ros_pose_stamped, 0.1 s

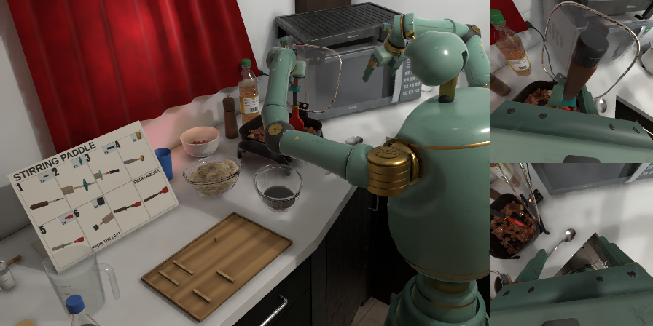R 441 -202 1194, 48 -12 -87, -26 -96 -1, 98. L 663 -22 1190, 45 -70 -56, -84 -54 -1, 26. Base. Camera -498 1089 1801, 69 -51 -51, -63 -77 -8
right_pose: {position: {x: 0.4412, y: -0.2017, z: 1.1935}, orientation: {x: 0.958, y: -0.130, z: 0.254, w: 0.028}}
right_gripper: {position: 0.0984}
left_pose: {position: {x: 0.6631, y: -0.0216, z: 1.1902}, orientation: {x: 0.773, y: -0.424, z: 0.415, w: 0.224}}
left_gripper: {position: 0.0262}
base: {forward: 0.0000, left: 0.0000, turn_left: 0.000}

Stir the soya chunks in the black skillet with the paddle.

right_pose: {position: {x: 0.4409, y: -0.2017, z: 1.1936}, orientation: {x: 0.958, y: -0.130, z: 0.254, w: 0.029}}
left_pose: {position: {x: 0.6735, y: -0.0140, z: 1.1901}, orientation: {x: 0.760, y: -0.453, z: 0.399, w: 0.241}}
left_gripper: {position: 0.0002}
base: {forward: 0.0000, left: -0.0001, turn_left: 0.000}
